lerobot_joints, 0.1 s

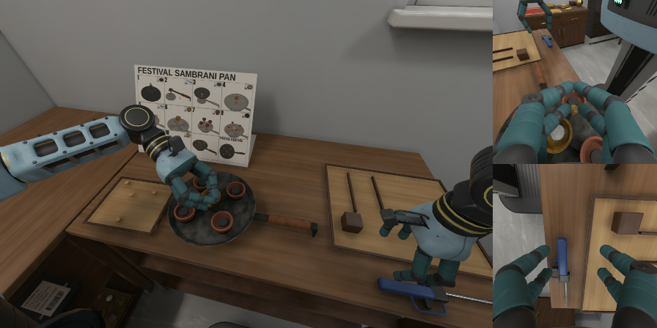R joints 65 74 -53 137 95 -104 59, 334 -247 105, 0 0 -100, 100 4 0, 66, tips 19 -41 132, 19 41 131, -19 41 131, -19 -41 131. L joints 78 72 -81 111 146 -78 6, 351 146 143, -38 -78 -49, -90 44 0, 0, tips 19 5 131, 19 -8 131, -19 -13 132, -19 12 131. Torso joints 549. Base. Head 12 45. Camera 132 17 491, 69 15 -71, 21 -98 0
{"right_j1.pos": 65.1, "right_j2.pos": 73.8, "right_j3.pos": -52.9, "right_j4.pos": 137.2, "right_j5.pos": 94.7, "right_j6.pos": -103.6, "right_j7.pos": 59.2, "right_grip.pos": 59, "right_thumb_x.pos": 18.6, "right_thumb_y.pos": -40.6, "right_thumb_z.pos": 131.5, "right_index_x.pos": 18.6, "right_index_y.pos": 41.1, "right_index_z.pos": 130.7, "right_middle_x.pos": -18.6, "right_middle_y.pos": 41.1, "right_middle_z.pos": 131.2, "right_ring_x.pos": -18.6, "right_ring_y.pos": -41.5, "right_ring_z.pos": 131.1, "left_j1.pos": 77.8, "left_j2.pos": 72.2, "left_j3.pos": -80.6, "left_j4.pos": 111.5, "left_j5.pos": 145.8, "left_j6.pos": -78.2, "left_j7.pos": 5.9, "left_grip.pos": 0, "left_thumb_x.pos": 18.6, "left_thumb_y.pos": 5.1, "left_thumb_z.pos": 130.9, "left_index_x.pos": 18.6, "left_index_y.pos": -8.1, "left_index_z.pos": 131.1, "left_middle_x.pos": -18.6, "left_middle_y.pos": -12.6, "left_middle_z.pos": 131.6, "left_ring_x.pos": -18.6, "left_ring_y.pos": 12.0, "left_ring_z.pos": 131.3, "t1.pos": 548.6, "forward.pos": 0.0, "left.pos": 0.0, "turn_left.pos": 0.0, "pan.pos": 12.0, "tilt.pos": 44.9}

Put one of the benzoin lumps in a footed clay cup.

{"right_j1.pos": 65.1, "right_j2.pos": 73.9, "right_j3.pos": -52.9, "right_j4.pos": 137.2, "right_j5.pos": 94.7, "right_j6.pos": -103.6, "right_j7.pos": 59.2, "right_grip.pos": 59, "right_thumb_x.pos": 18.6, "right_thumb_y.pos": -40.8, "right_thumb_z.pos": 131.5, "right_index_x.pos": 18.6, "right_index_y.pos": 41.3, "right_index_z.pos": 130.7, "right_middle_x.pos": -18.6, "right_middle_y.pos": 41.9, "right_middle_z.pos": 131.1, "right_ring_x.pos": -18.6, "right_ring_y.pos": -42.1, "right_ring_z.pos": 131.0, "left_j1.pos": 76.9, "left_j2.pos": 67.6, "left_j3.pos": -81.3, "left_j4.pos": 113.1, "left_j5.pos": 144.5, "left_j6.pos": -75.9, "left_j7.pos": 6.3, "left_grip.pos": 0, "left_thumb_x.pos": 18.6, "left_thumb_y.pos": 2.5, "left_thumb_z.pos": 129.8, "left_index_x.pos": 18.6, "left_index_y.pos": -4.6, "left_index_z.pos": 129.6, "left_middle_x.pos": -18.6, "left_middle_y.pos": -7.4, "left_middle_z.pos": 129.6, "left_ring_x.pos": -18.6, "left_ring_y.pos": 7.3, "left_ring_z.pos": 129.6, "t1.pos": 548.6, "forward.pos": 0.0, "left.pos": 0.0, "turn_left.pos": 0.0, "pan.pos": 12.1, "tilt.pos": 44.9}
